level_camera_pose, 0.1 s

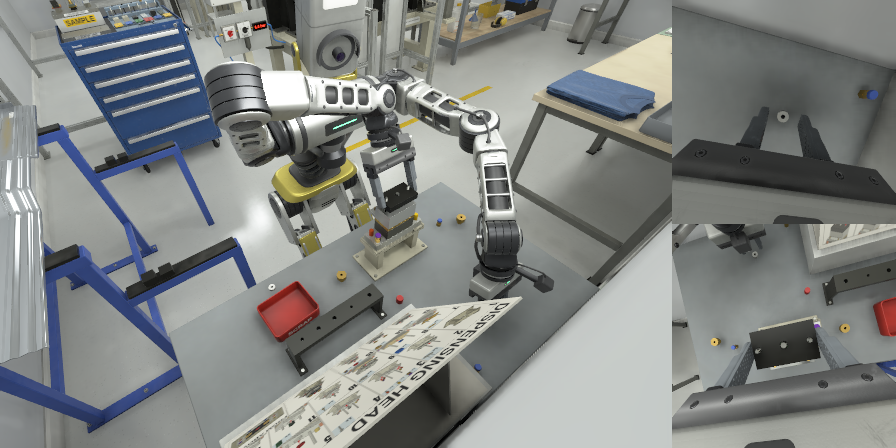R 116 496 551, 24 91 -35, -83 0 -56, 84. L 321 676 350, 15 97 -21, -82 0 -57, 42. Base. Camera 714, -3 73 68, 100 5 0
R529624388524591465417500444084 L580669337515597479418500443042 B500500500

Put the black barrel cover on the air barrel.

R529625388524591465417500444073
